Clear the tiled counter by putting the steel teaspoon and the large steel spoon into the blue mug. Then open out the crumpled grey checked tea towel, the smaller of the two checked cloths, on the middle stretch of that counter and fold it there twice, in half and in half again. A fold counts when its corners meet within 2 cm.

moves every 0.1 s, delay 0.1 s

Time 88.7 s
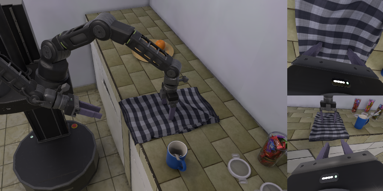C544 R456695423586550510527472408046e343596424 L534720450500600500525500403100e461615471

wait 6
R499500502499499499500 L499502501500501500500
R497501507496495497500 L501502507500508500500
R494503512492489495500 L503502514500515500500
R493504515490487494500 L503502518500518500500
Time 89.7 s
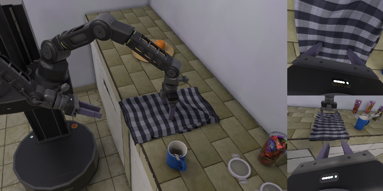C544 R455695424587548512530469410046e344596424 L535720451500600500520500402100e461615472

R493503515490487493500 L502502519500519500500
R493503516491486493500 L499502518500519500500
R493504515491486493500 L497502516500519500500
R493503515490487493500 L495502515500519500500
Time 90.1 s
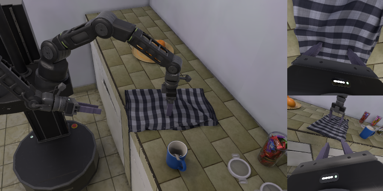C544 R453697430588543523543453423046e346598423 L536720458500600500493500400100e462615476

R493503516490487493500 L494502515500519500500
R494504517491486492500 L492502515500519500500
R494504517492486492500e510510498 L489502513500519500500
R494504518493486491500e511511499 L487502513501519500500
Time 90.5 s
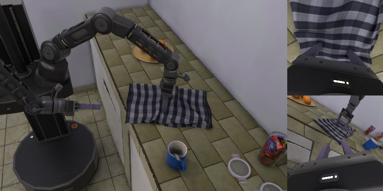C544 R450699437586537535551437441046e349601422 L534720463501600500465500406100e461612480

R494504520494487490500 L485502512501519501500
R494504520494487490500 L482502512500519501500
R494504521494486490500 L480502511500520500500
R495504520494486491500 L478502509501519500500
